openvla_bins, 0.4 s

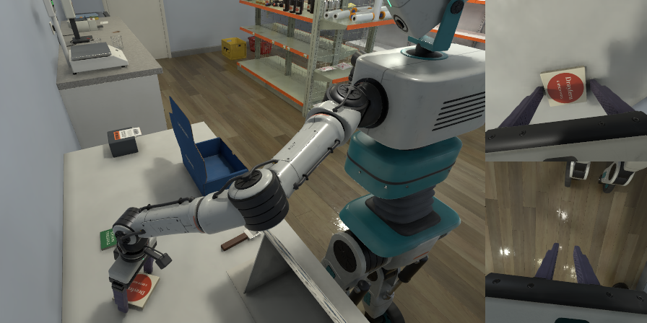R 443 -159 1236, 3 82 57, -92 25 -32, 34. L -283 334 789, -19 77 61, -28 56 -78, 106. Base. Camera 1522, -1 -81 -58

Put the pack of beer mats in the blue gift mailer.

128 128 128 128 128 128 67 128 128 128 128 128 128 196 128 128 128
